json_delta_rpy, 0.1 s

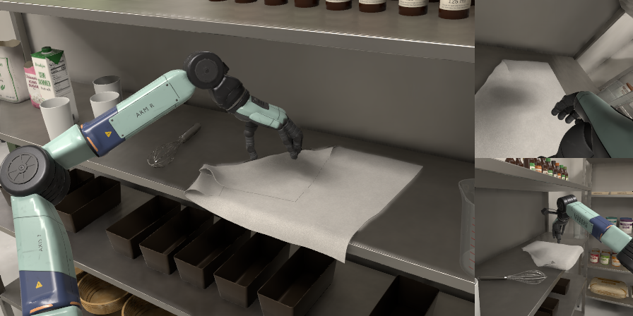R 460 364 103, 7 -1 -100, 98 -17 7, 68, tips 15 5 124, 21 88 125, 4 88 125, -12 89 121, -27 89 109. Camera 245 -662 640, 12 88 -46, 98 -17 -8

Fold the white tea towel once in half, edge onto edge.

{"arm": {"position": {"x": -19.9, "y": 8.4, "z": -2.2}, "rotation": {"roll": -0.2, "pitch": 0.7, "yaw": -0.1}, "grip": 0.45, "thumb": {"thumb_x": 0.0, "thumb_y": 1.1, "thumb_z": 0.0}, "index": {"index_x": 0.0, "index_y": -1.2, "index_z": 0.0}, "middle": {"middle_x": 0.0, "middle_y": -0.9, "middle_z": 0.0}, "ring": {"ring_x": 0.0, "ring_y": -1.0, "ring_z": 0.0}}}
